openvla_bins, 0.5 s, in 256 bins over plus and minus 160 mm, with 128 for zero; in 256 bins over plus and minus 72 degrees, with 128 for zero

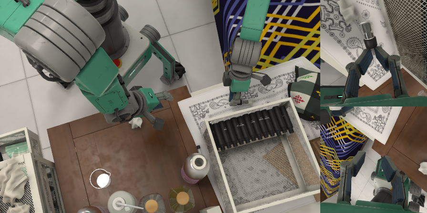R 11 -15 995, 55 -5 83, -67 56 48, 33. L 242 -18 1109, 0 63 78, 3 78 -63, 6. Base. Camera 1630, -2 -30 -95

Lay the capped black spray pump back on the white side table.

128 128 128 128 128 128 72 147 154 149 132 125 112 1 128 128 128
